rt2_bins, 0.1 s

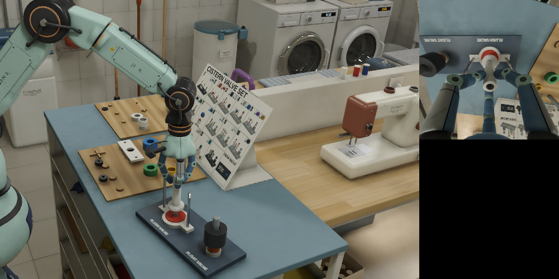R 450 -238 155, 0 0 -100, 27 96 0, 18, tips 0 -15 146, 15 9 146, -16 9 146. Base. Camera -4 -1266 902, 41 78 -48, 90 -43 6

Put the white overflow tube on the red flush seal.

0 128 128 126 128 128 128 250 128 128 128 128 128 128 128 128 128 128 128 128
